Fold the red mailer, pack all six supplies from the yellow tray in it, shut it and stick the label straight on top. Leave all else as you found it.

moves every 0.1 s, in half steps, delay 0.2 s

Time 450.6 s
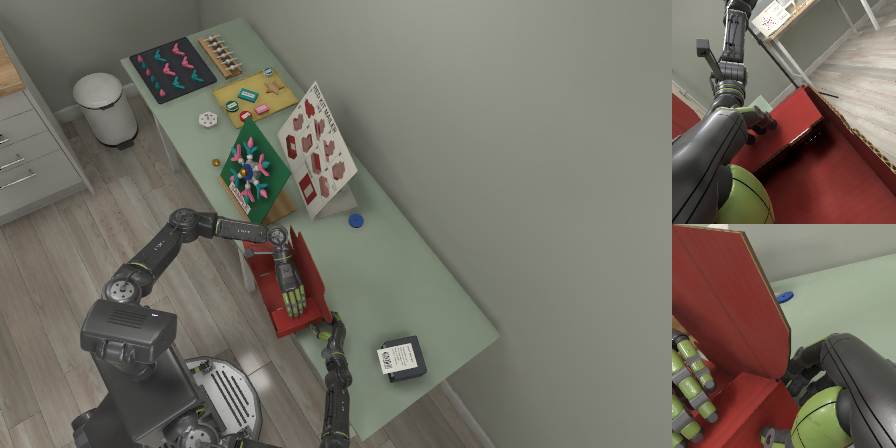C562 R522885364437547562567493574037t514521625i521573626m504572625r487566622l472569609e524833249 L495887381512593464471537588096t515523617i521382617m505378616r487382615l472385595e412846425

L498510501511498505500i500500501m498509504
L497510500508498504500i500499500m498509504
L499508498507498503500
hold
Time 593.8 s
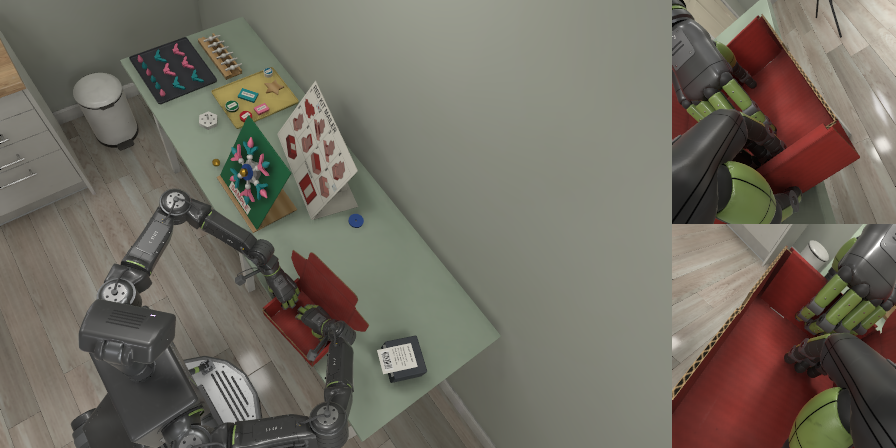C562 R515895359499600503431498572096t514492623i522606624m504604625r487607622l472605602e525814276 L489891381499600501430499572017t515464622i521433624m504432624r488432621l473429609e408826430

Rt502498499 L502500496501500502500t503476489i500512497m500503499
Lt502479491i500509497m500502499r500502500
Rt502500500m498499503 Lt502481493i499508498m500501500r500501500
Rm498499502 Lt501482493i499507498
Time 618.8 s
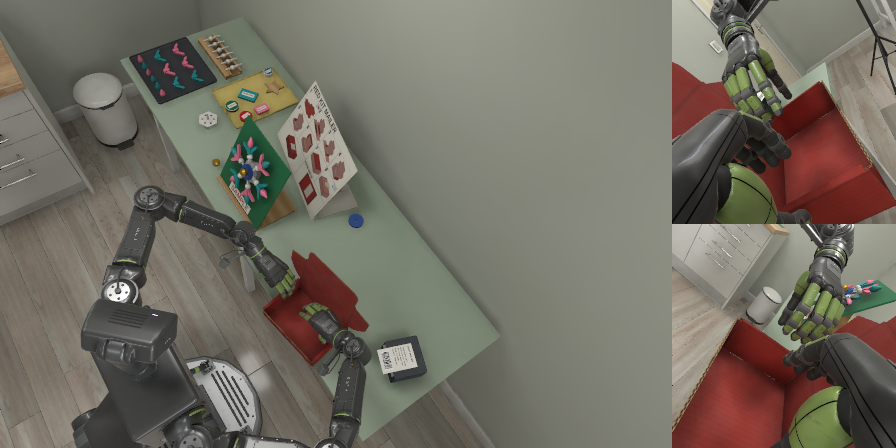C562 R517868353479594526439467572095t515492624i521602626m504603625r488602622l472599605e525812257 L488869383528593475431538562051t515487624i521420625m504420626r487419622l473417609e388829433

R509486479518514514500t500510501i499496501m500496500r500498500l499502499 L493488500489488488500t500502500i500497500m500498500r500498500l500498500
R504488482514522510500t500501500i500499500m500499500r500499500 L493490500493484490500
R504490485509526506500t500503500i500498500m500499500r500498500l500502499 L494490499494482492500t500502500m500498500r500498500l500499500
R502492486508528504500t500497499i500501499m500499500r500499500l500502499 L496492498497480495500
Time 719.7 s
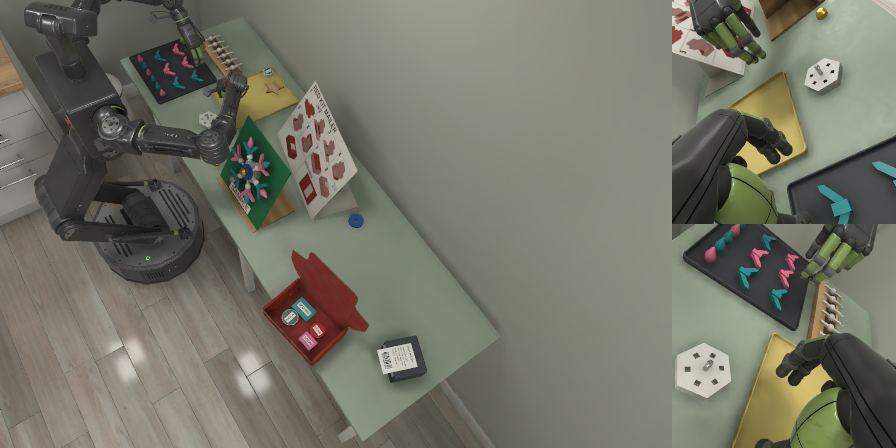C562 R428866574500600500453500588061t515509624i524585625m507585625r490540566l478539559e432812478 L389865628500600500433500575056t515488624i523418626m506418625r490460566l479461560e301820661

hold
hold
hold
hold
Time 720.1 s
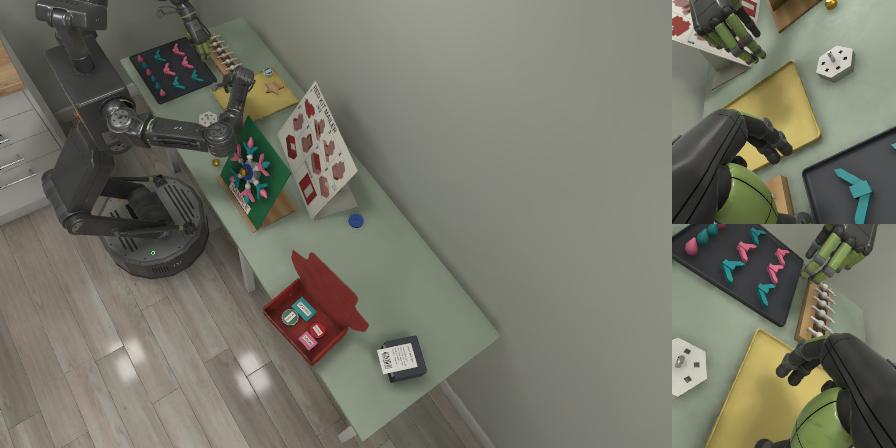C562 R432866579500600500453500588061t515509624i524585625m507585625r490540566l478539559e436812484 L393865634500600500433500575056t515488624i523418626m506418625r490460566l479461560e305820667

hold
L501500502
hold
hold
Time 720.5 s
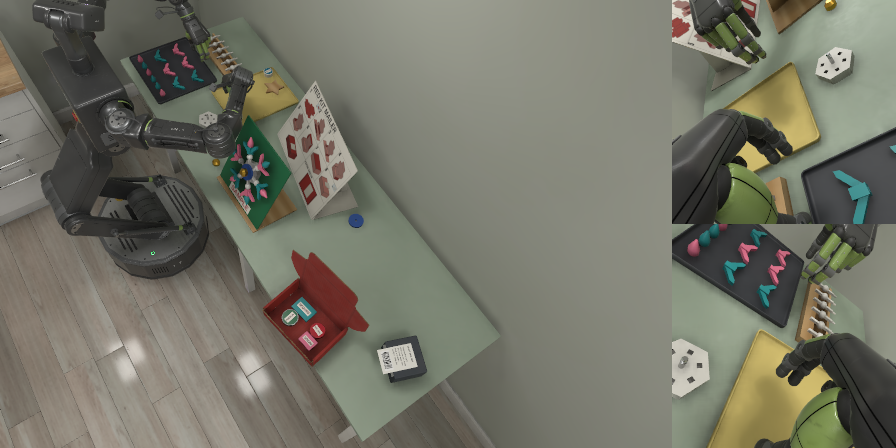C562 R432865578500600500453500588061t515509624i524585625m507585625r490540566l478539559e436812484 L392865633500600500433500574056t515488624i523418626m506418625r490460566l479461560e305820667

hold
hold
L514500500500494500500
L531500502500486500500
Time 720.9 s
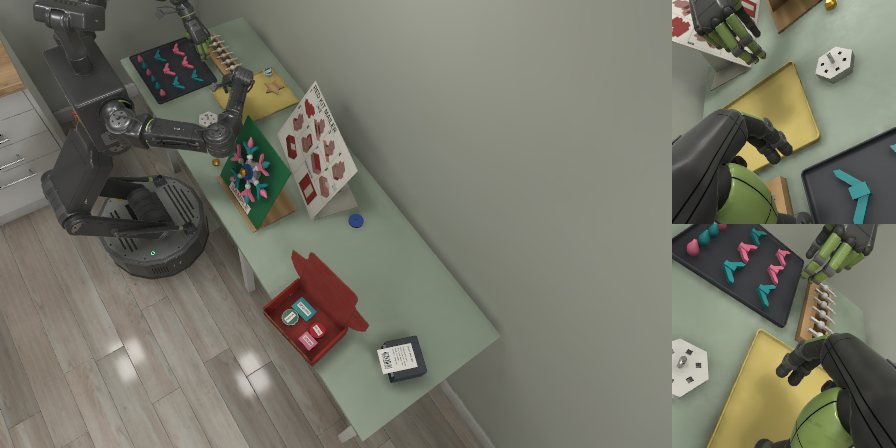C562 R432865578500600500453500588061t515509624i524585625m507585625r490540566l478539559e436812484 L392865633500600500433500575056t515488624i523418626m506418625r490460566l479461560e305820667

L547504504500478500500
L558506505500470500500t500499500
L565506505500468500500i500501500
L568504506502468499500i500500499
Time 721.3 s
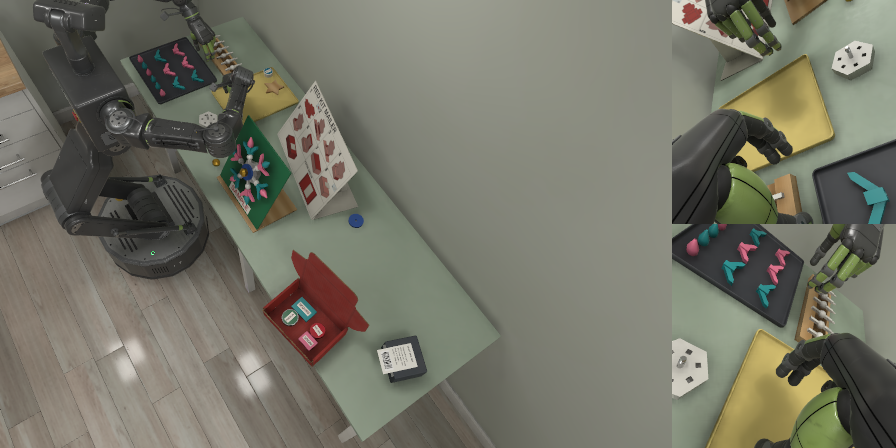C562 R432865579500600500453500588061t515509624i524585625m507585625r490540566l478539559e436812484 L399866634500600500426500568056t515488624i523418626m506418625r490460566l479461560e309820666

L570504505502468499500i500501500m500501500e554488483
L571506503502468499500t500499500e555488481
L570504502502468499500e555490478
L569500500500468497500e556488475
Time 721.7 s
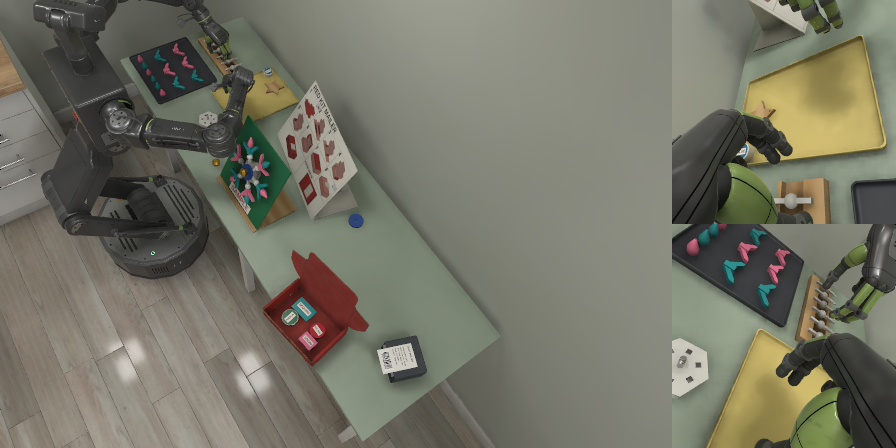C562 R432866579500600500453500588061t515509624i524585625m507585625r490540566l478539559e436812484 L414867635499600499412499548055t515488624i523418625m506418625r490460566l479461560e320819663

L570500502500468497500e558492471
L570502505502468499500t500499500m500501500
L567502504502468499500i500501500
L564504504502468499500
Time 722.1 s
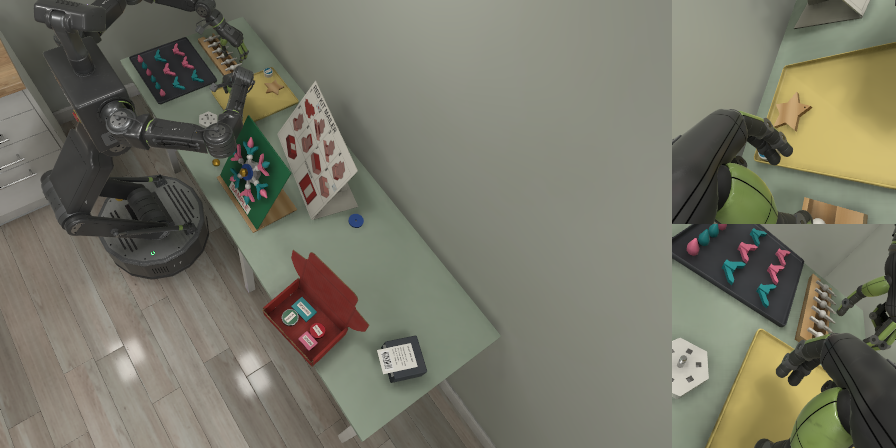C562 R432866578500600500453500588061t515509624i524585625m507585625r490540566l478539559e436812484 L429868636500600499403500526053t515487624i523419626m506419625r490460566l479461560e332817658

L561510506502470499500
L559516507502474499500
L554526511500478497500
L548534512500482497500
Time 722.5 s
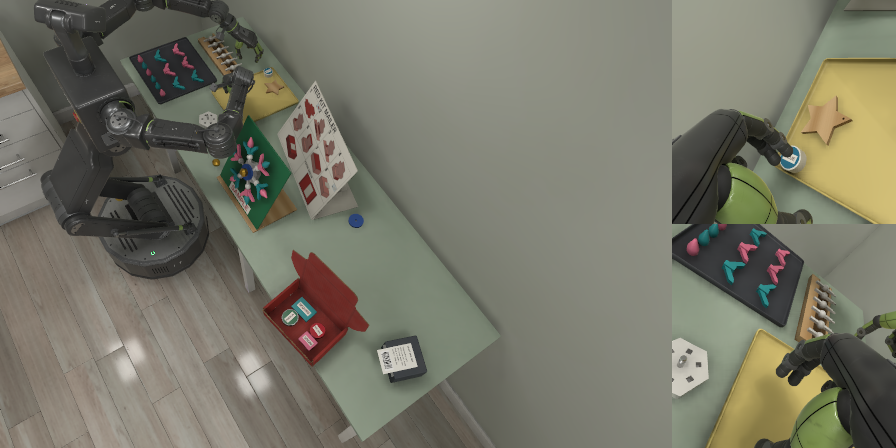C562 R432865578500600500453500588061t515509624i524585625m507585625r490540566l478539559e436812484 L444870637499600500400499503052t515487624i523419626m506420625r490460566l479461560e345816650

L545538515500484500500
L544536513500486500500
L534530510502490499500
L521520509502494499500
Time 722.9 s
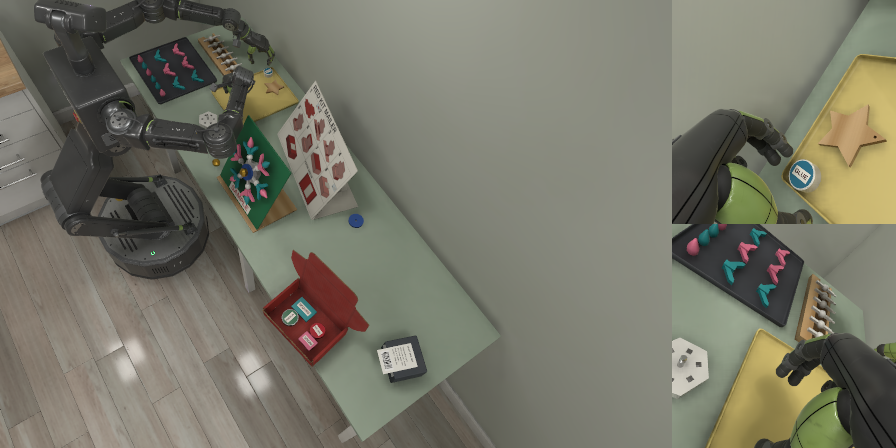C562 R432865578500600500453500588061t515509624i524585625m507585625r490540566l478539559e436812484 L456877640500600499401500488052t515486624i523420626m506420625r490460566l479461560e355822640

L507508507502496499500
hold
hold
hold
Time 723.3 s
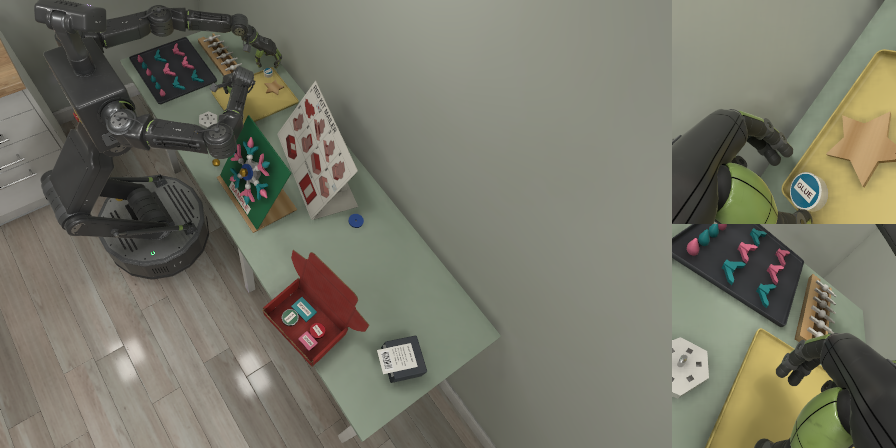C562 R432866578500600500453500588061t515509624i524585625m507585625r490540566l478539559e436812484 L462882642500600500401499483052t515486624i523420626m506420625r490460566l479461560e362826630

hold
hold
L494498499
hold
L493498500
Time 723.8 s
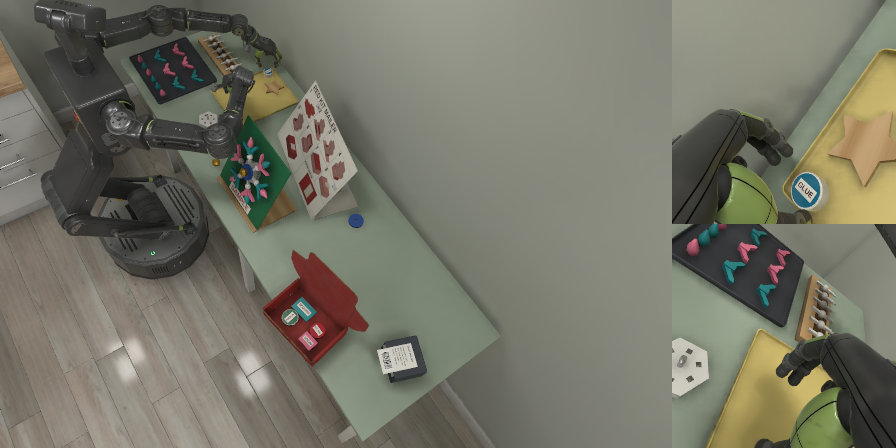C562 R432865578500600500453500588061t515509624i524585625m507585625r490540566l478539559e436812484 L462882642500600500402500483052t515486624i523420626m506420625r490460566l479461560e362826630

hold
hold
hold
L496504501i500501500
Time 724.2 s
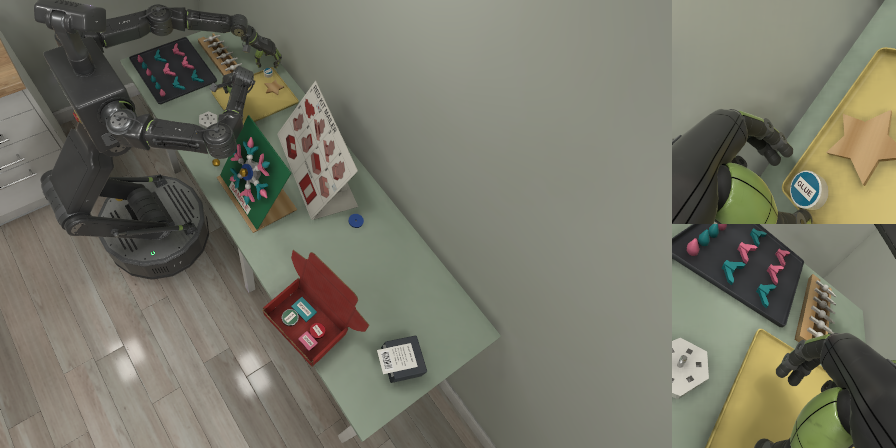C562 R432865578500600500453500588061t515509624i524585625m507585625r490540566l478539559e436812484 L461882642500600500402500483052t515486624i523420626m506420625r490460566l479461560e362826631

L497510502
L496518501t500495500i500503500m500503500r500500499l500500499
L497524500t499500500i500501500m500501500
L497524500t500495499i500503499m500503499
L497518500t500501500i500501500m500501500
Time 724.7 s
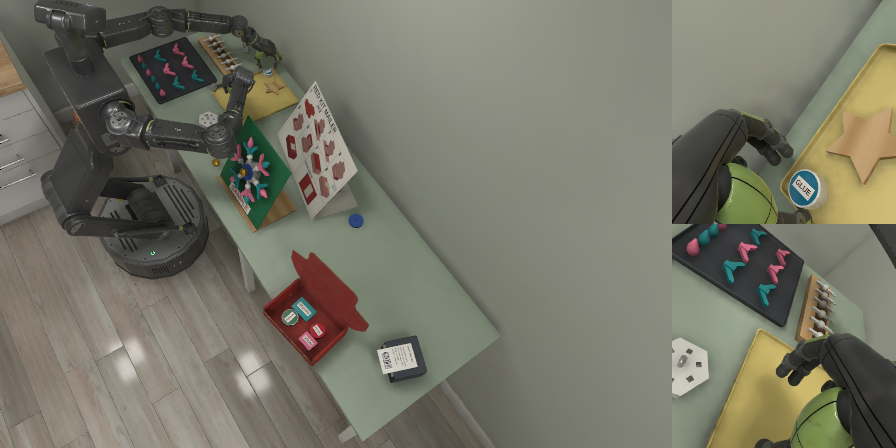C562 R432865578500600500453500588061t515509624i524585625m507585625r490540566l478539559e436812484 L462884642500600500402500483050t515485624i523421626m506420625r490460566l479461560e362828630

L494516499t500501500r500500501l500500501
L494516499t500501500
L496512501
L496506501
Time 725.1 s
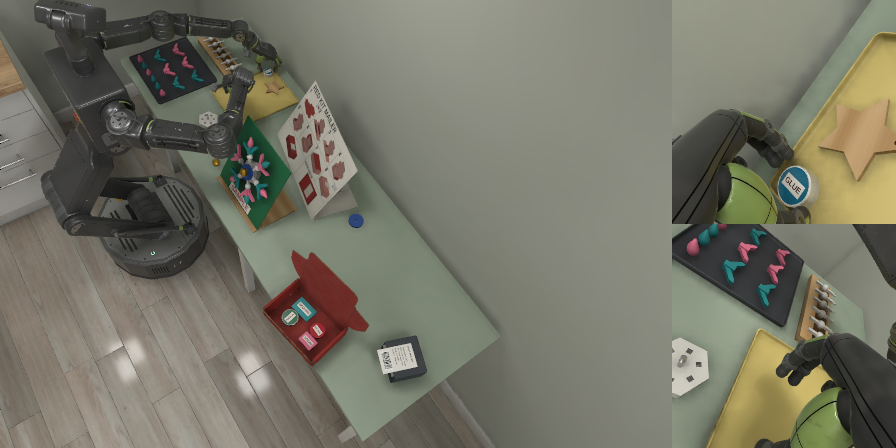C562 R432865578500600500453500588061t515509624i524585625m507585625r490540566l478539559e436812484 L462890642500600500402500483046t515484624i523423626m506422625r490460566l478461559e363831628

L494502499
L494500499
Lm500499500
hold
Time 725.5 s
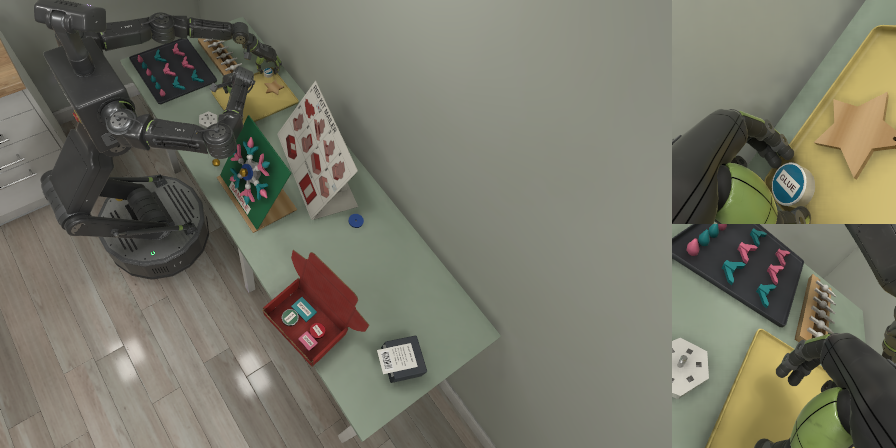C562 R432865578500600500453500588061t515509624i524585625m507585625r490540566l478539559e436812484 L462892642500600500402500483046t515484624i523423626m506423625r490460566l478461560e363832628

hold
L494498499t500495500i500503499m500502500r500500499l501500499
Lt500491499i500505499m500504499r500500497l501500497
Lt501488498i500506499m500505499
Lt500494499r500500497l501500497
L493498497t500493499i500505500m500505500r500500497l501500497
Lr500500497
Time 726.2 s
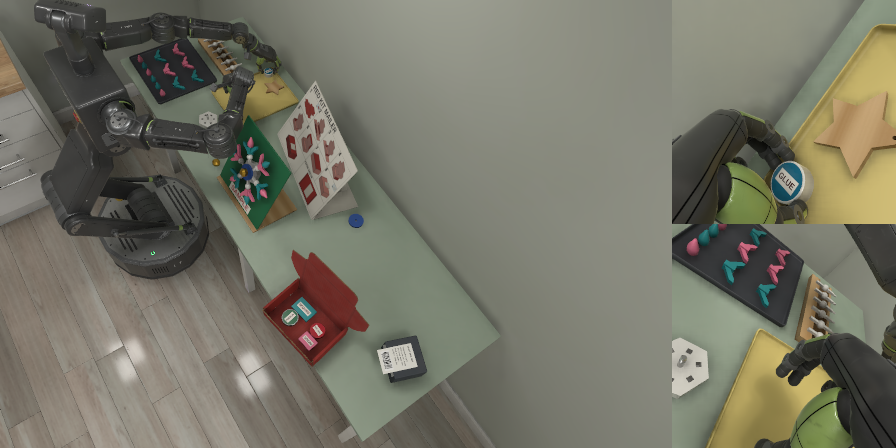C562 R432866578500600500453500588061t515509624i524585625m507585625r490540566l478539559e436812484 L462892642500600500402500483035t515477623i523427625m506426624r490460564l479461558e363832628

L494498499t500492499m500505499r500500497l500500498
Lt501493499m500505499r500499497l500500498
L494500499t500495500m500504500
Lt500497500i500502500m500503500l500499499
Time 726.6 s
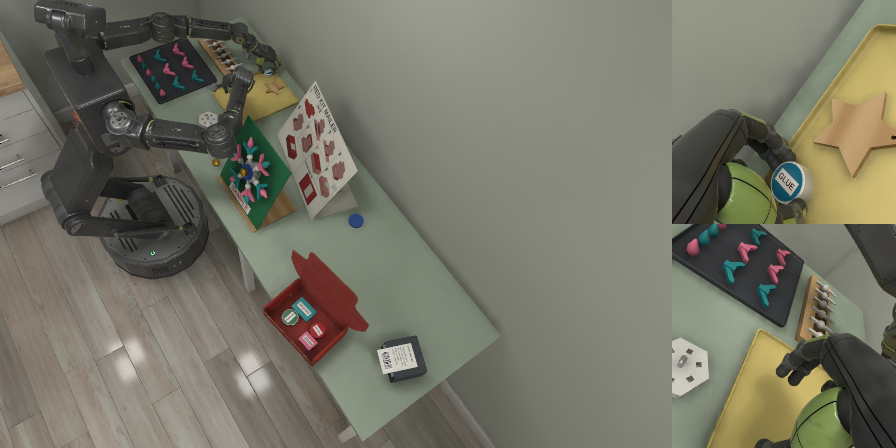C562 R432865578500600500453500588061t515509624i524585625m507585625r490540566l478539559e436812484 L462892642500600500402500483033t515476624i524428625m506427625r490460561l479461555e363832628

Lt500498500i500501500m500502500r500499499
Lt500499500m500501500r500499501l500499501
L494500499t501497500r500500502l500500502
Lt501492499i499503500m500504499
Lt501489498i499505499m500505498r500499499l500499499
Lm500506498r500499498
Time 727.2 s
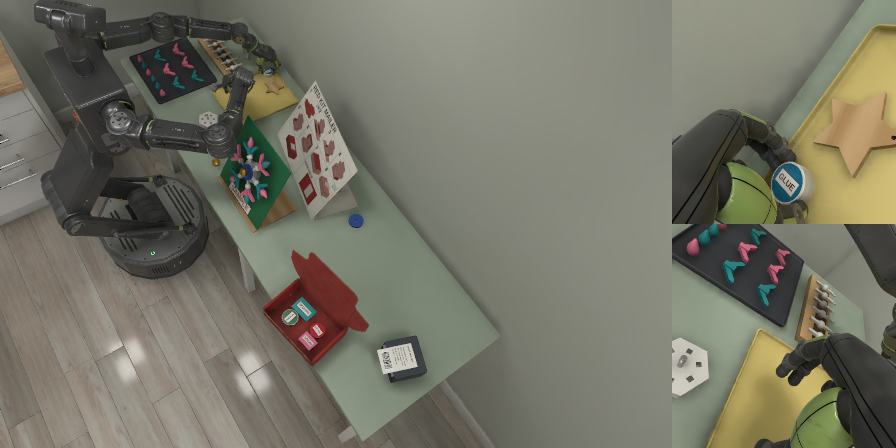C562 R432865578500600500453500588061t515509624i524585625m507585625r490540566l478539559e436812484 L462892642500600500402500483034t515477624i524428625m506427625r490459560l479460554e363832628

Lt501489498i500506499m500507499r500499497l500499498
Lm500507499l500499498
Lr499499498
L494498499t501488497
L494494499
L494488499e502488499
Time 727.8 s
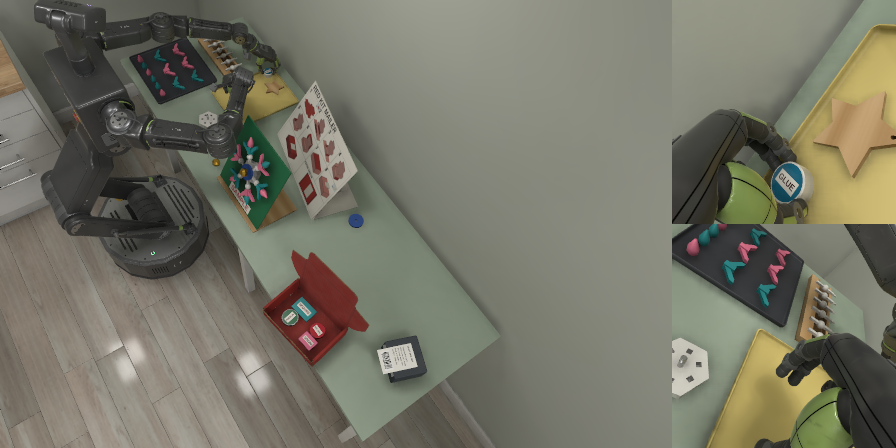C562 R432865578500600500453500588061t515509624i524585625m507585625r490540566l478539559e436812484 L462892642500600500402500483033t515477624i524429625m506428625r490458557l478458552e363832628

L493476497
L492464496
L487462495500502500500
L481460494500504500500
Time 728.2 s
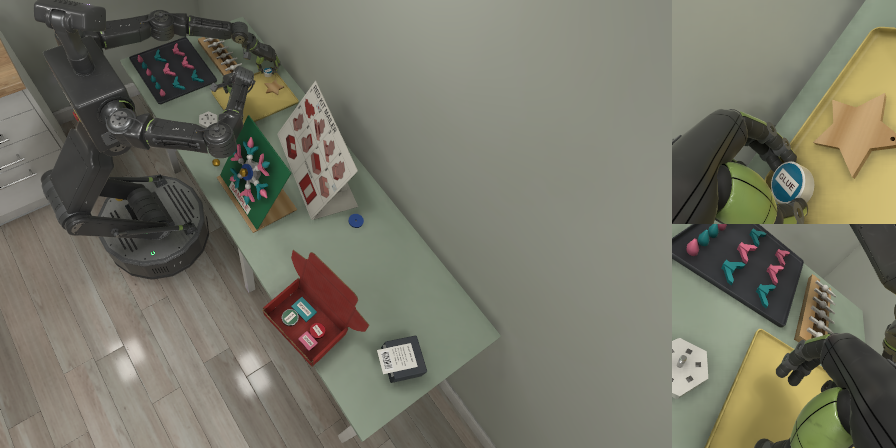C562 R432865578500600500453500588061t515509624i524585625m507585625r490540566l478539559e436812484 L461890642500600500402500483033t516476624i524429626m506428626r489457557l478458551e362830630

L471458494499508498500
L463456489499510498500
L456454487498512501500
L454452486498512501500
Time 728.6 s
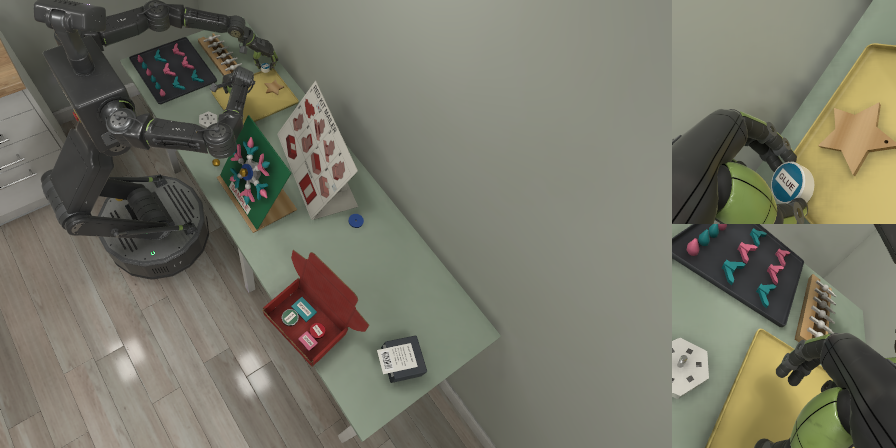C562 R432866578500600500453500588061t515509624i524585625m507585625r490540566l478539559e436812484 L458882641500600500401500486033t516476624i524429626m506428626r489457557l478458551e358824637

L455456488500516500500
L453460489500518500500e464476533
L445470492498522501500e458482535
L438478495498526501500
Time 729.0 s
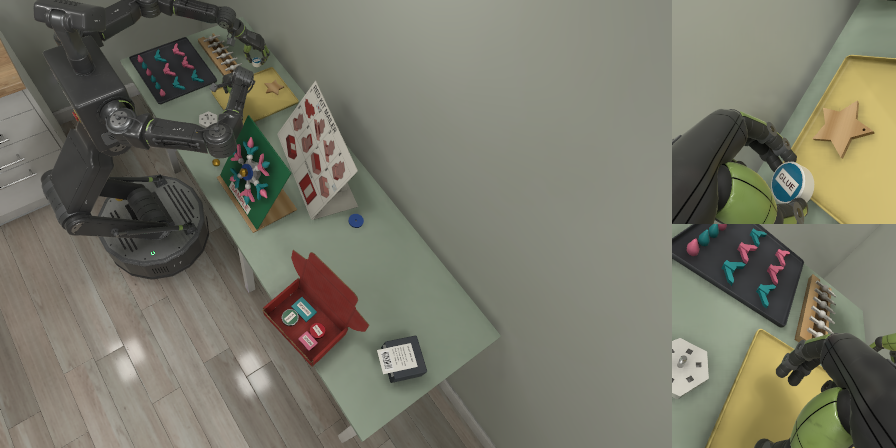C562 R432865578500600500453500588061t515509624i524585625m507585625r490540566l478539559e436812484 L449873638500600500400500495033t516476624i524429626m506428626r489457557l478458551e349818646

L436490496498528501500
L438492495500530500500
L438494492500530500500
L438492492498530501500
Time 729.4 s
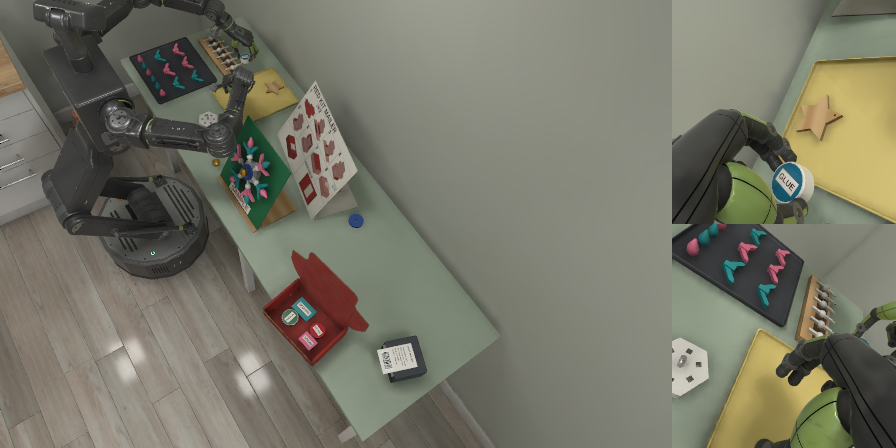C562 R432866578500600500453500588061t515509624i524585625m507585625r490540566l478539559e436811484 L437868636500600500401500514032t516476624i524429626m506428626r489457557l478458551e338816655

L438494495498530501500
L437494498498530501500
L437492498498530501500e460504516
L439492497500530500500
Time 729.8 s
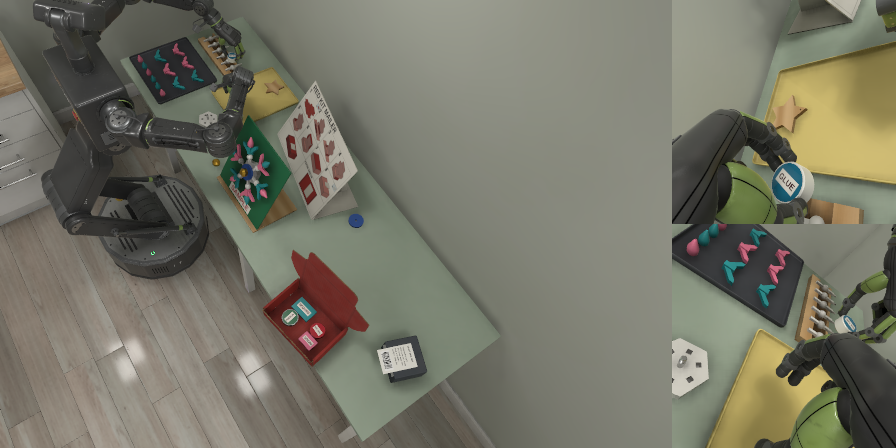C562 R432865578500600500453500588061t515509624i524585625m507585625r490540566l478539559e436811484 L424867635500600500407500536032t516476624i524429626m506428626r489457557l478458551e327818660

L440492496500530500500
L440488496498530501500
L438492495500530503500
L439494494501530502500
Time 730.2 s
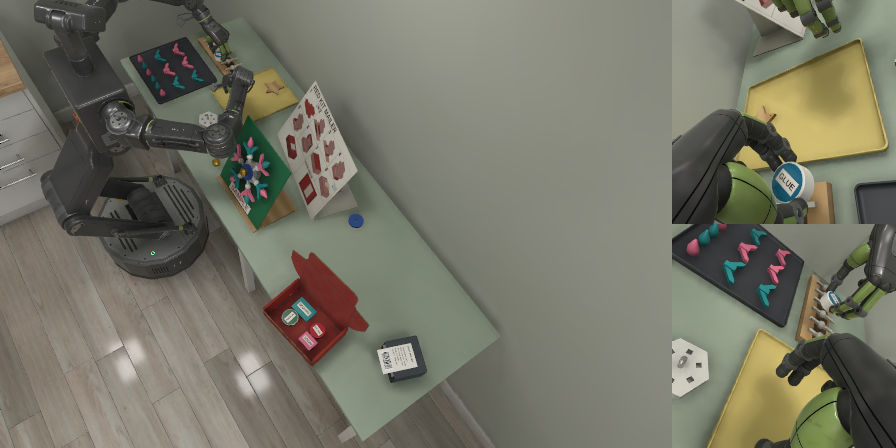C562 R432865578500600500453500588061t515509624i524585625m507585625r490540566l478539559e436812484 L411866635501600500417501556032t516476624i524429626m506428626r489457557l478458551e318819664

L449496494500524500500
L463496497498516501500
L482496498498508501500
hold
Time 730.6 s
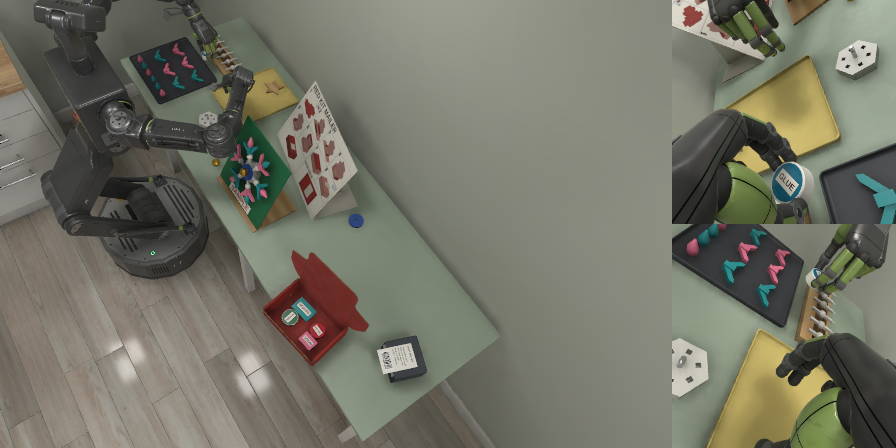C562 R432865579500600500453500588061t515509624i524585625m507585625r490540566l478539559e436812484 L399865634501600500430500572032t516476624i524429626m506428626r489457557l478458551e310821666

L499498498
hold
hold
hold
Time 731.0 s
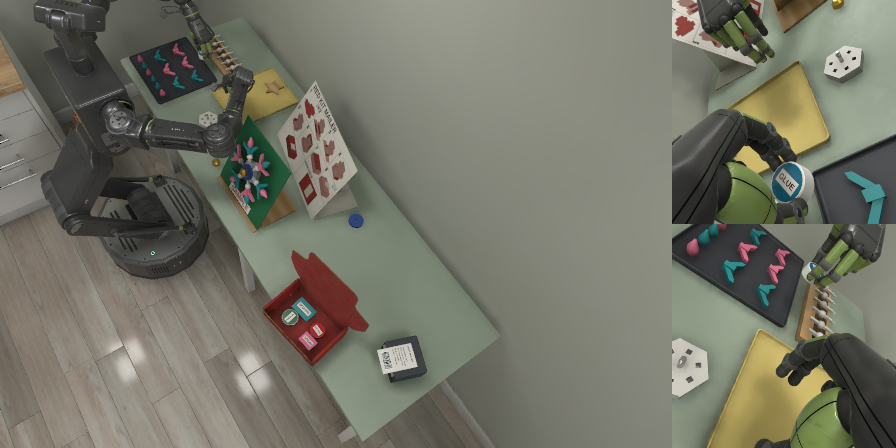C562 R432865579500600500453500588061t515509624i524585625m507585625r490540566l478539559e436812484 L396864634500600499433500574032t516476624i524429626m506428626r489457557l478458551e309821666

L499498498
L502498499
Lt501489498i498506499m500508497r500500499
L499498498
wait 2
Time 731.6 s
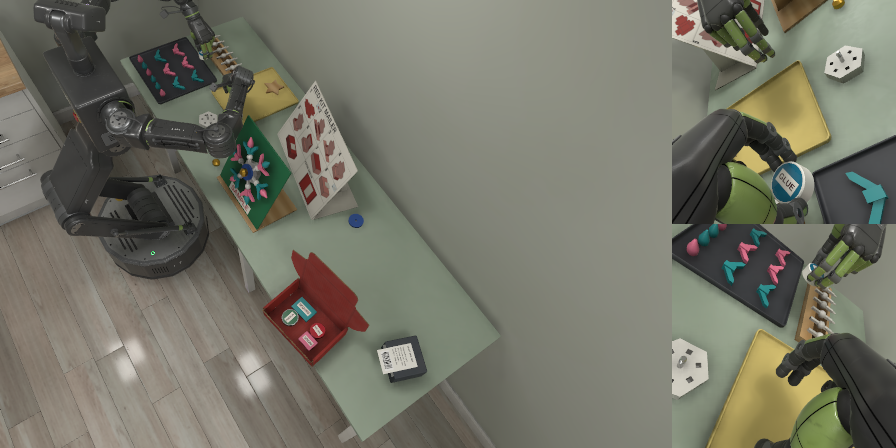C562 R432865579500600500453500588061t515509624i524585625m507585625r490540566l478539559e436812484 L397865634500600499433500574032t516476624i524429626m506428625r489457556l478458551e309821666

Rt500499500i499501500m499499500
Rt500495501i498506501m499489498
Rt500487501i495514501m498468479
Rt500483499i494516499m500463461
